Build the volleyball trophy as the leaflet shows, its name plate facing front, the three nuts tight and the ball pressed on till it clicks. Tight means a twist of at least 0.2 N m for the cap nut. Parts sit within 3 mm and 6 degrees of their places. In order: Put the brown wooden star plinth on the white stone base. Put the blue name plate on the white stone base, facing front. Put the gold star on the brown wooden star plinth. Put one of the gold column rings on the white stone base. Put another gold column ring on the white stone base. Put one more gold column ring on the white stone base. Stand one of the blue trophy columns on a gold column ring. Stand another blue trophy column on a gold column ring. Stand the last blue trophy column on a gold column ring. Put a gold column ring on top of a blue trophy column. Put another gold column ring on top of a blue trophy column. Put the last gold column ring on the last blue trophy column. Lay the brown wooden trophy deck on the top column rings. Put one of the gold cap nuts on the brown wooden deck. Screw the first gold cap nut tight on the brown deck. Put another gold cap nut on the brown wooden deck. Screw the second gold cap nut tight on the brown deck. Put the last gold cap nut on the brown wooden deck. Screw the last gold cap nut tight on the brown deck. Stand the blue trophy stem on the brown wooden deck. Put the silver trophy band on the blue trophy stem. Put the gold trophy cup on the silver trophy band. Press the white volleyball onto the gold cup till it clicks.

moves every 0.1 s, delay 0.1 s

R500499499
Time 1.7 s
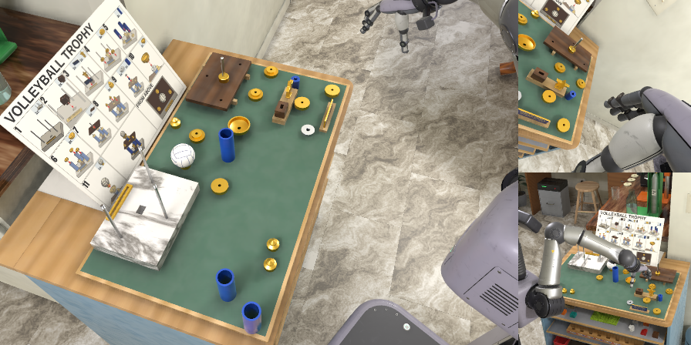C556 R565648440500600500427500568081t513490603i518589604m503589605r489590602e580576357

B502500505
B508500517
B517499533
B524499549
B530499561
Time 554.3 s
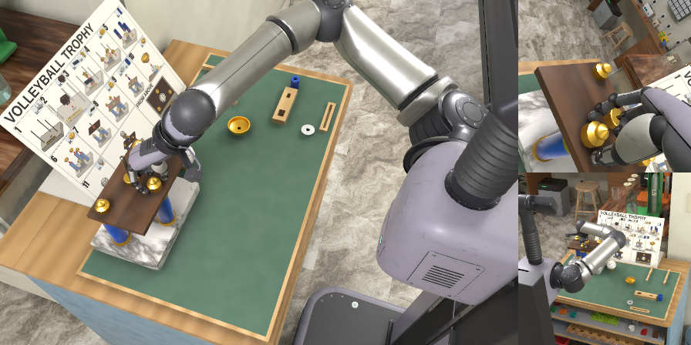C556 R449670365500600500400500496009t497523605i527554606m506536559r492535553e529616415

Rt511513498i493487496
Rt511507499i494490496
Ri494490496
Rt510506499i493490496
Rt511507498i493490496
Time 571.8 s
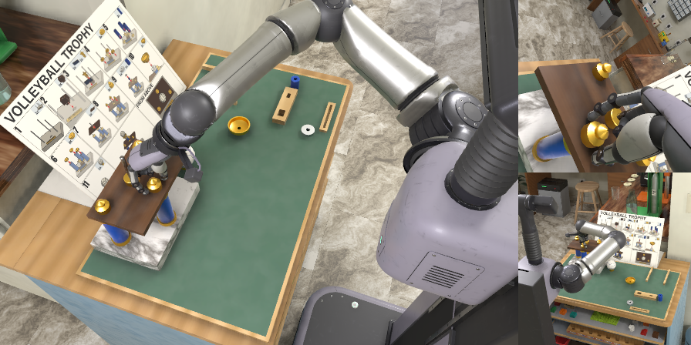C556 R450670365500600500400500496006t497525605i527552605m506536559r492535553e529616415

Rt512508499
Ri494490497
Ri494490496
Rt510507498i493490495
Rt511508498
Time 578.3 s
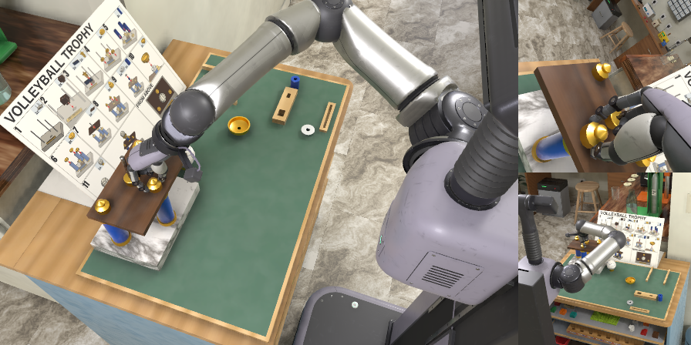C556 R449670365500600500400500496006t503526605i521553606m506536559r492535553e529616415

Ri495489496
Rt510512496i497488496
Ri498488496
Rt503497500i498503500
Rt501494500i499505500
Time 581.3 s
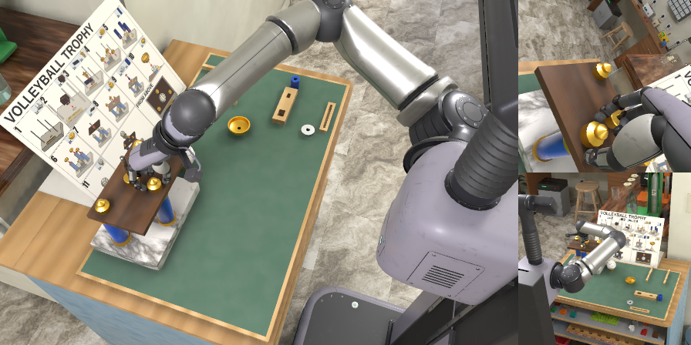C556 R449670365500600500400500496015t503520605i522558605m506536559r492535553e529616415

Rt504511499i497489498
Rt510513499i493487497
Rt512507500i494490497
Ri494491497
Rt511506499
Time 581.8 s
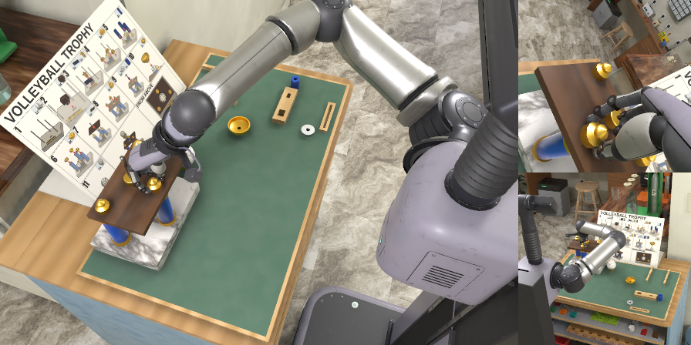C556 R449670365500600500400500496002t500528605i525550605m506536559r492535553e529616415

Ri494491496
Rt511509498i494491496
Rt511509497i493490496
Rt511510496i494490496
Rt510511496i495489496
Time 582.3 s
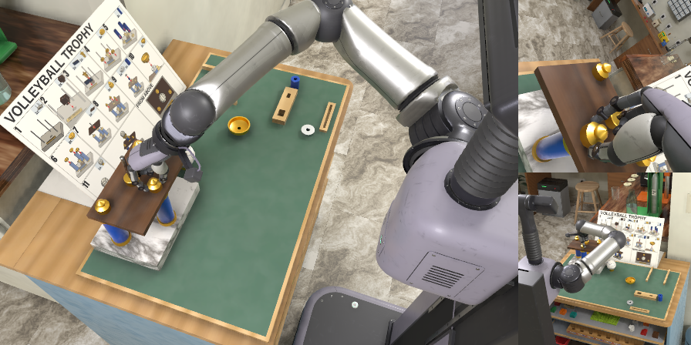C556 R449671365500600500400500496008t506524605i519554606m506536559r492535553e529616415

hold
R501499499t503500500i497501500
Rt501497500i498504500
Rt501495500i499505500
Rt498497500i502503500
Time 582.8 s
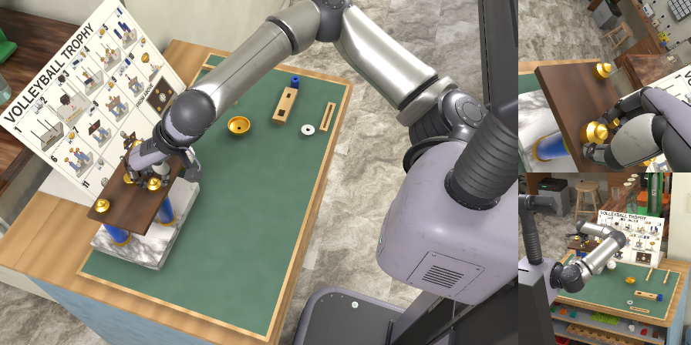C556 R449671365500600500400500496013t511521605i513557606m506536559r492535553e529616415

Rt492499500i507501500
Rt487504500i512497500
Rt487507500i513493500
Rt492508499i508492499
Rt501510499i500491498
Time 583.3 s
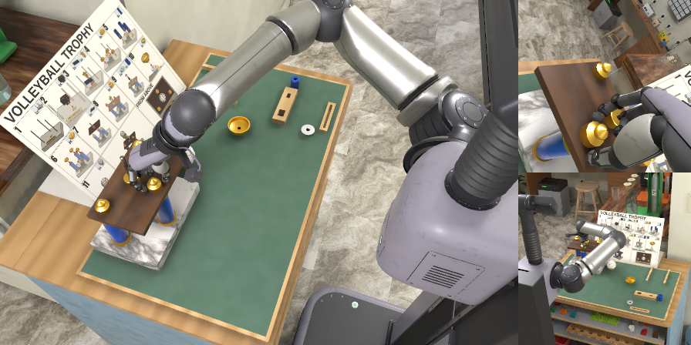C556 R449671365500600500400500496011t498522605i526555606m506536559r492535553e529616415

Rt508512499i494488497
Rt510512499i492488497
Rt510507500i494491498
Rt511506500
Rt511507499i495491496
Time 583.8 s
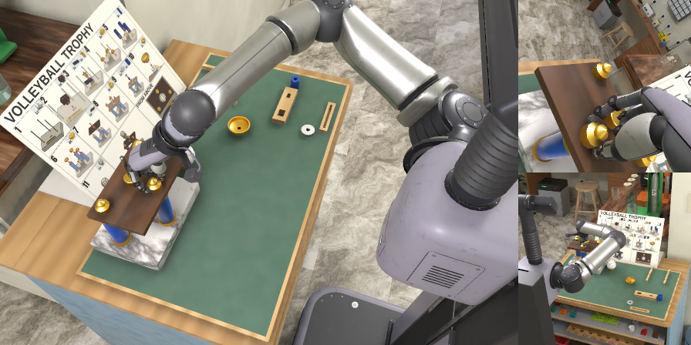C556 R449670365500600500400500496003t500528604i524551606m506536559r492535553e529616415

Rt511508498i494491496
Rt511509497i493490495
Rt511510497i494490496
Rt510511496i495489496
Rt509512496i496489496
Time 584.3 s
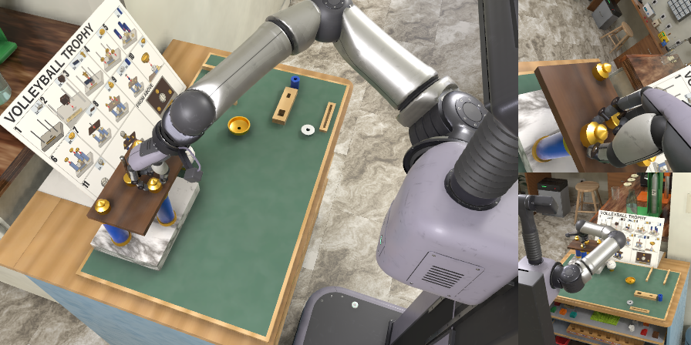C556 R449671365500600500400500496009t507523605i517554605m506536559r492535553e529616415

Rt508513496
Rt502498500i498502500
Rt501496499i500505500
Rt499496500i501505500
Rt494498500i505502500
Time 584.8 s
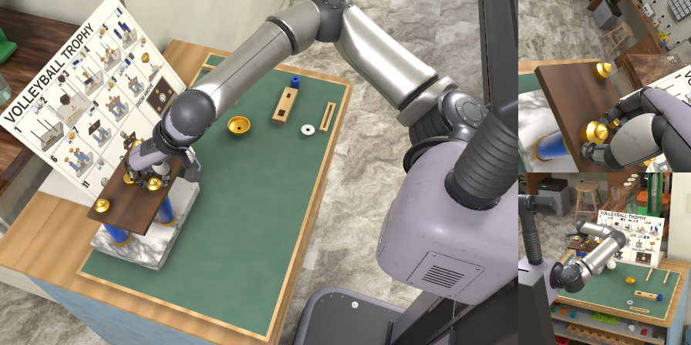C556 R449671365500600500400500496015t512520604i513558605m506536559r492535553e529616415

Rt489501500i511498500
Rt486506500i513494500
Rt489508500i510493500
Rt497509500i503492499
Rt505511499i496489498
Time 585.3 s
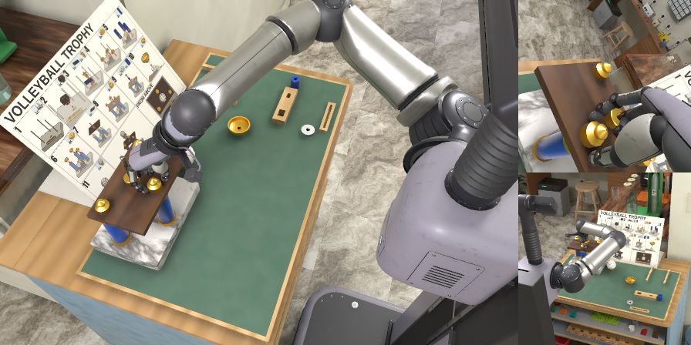C556 R449671365500600500400500496009t497523605i527554605m506536559r492535553e529616415

Rt510513499i493487497
Rt511507499i494490497
Ri494491497
Rt511506499i494491496
Rt511507498i494491496
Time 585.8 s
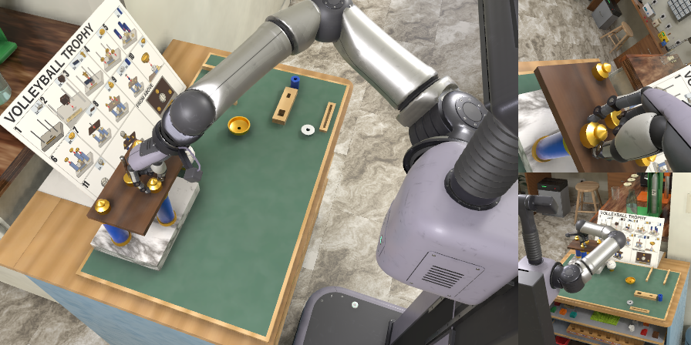C556 R449671365500600500400500496004t501527605i524551606m506536559r492535553e529616415

Rt511508498i494491496
Rt511509497i494490496
Rt511511497i494490496
Rt510512496i495489496
Rt509513496
